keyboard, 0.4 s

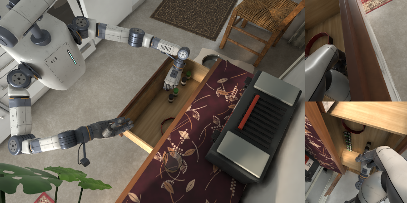R -133 744 278, 89 -25 38, 19 96 18, 94, tips 16 -8 124, 21 101 126, 4 102 125, -13 102 122, -27 100 105. L 55 993 609, -10 99 11, 44 -5 90, 25, tips 15 -19 124, 16 -74 125, 6 -44 74, -10 -40 65, -21 -39 59. Camera 1053, -3 89 45, 100 3 0

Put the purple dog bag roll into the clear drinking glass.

L> x2 thumb 0 -6 0 index 0 4 0
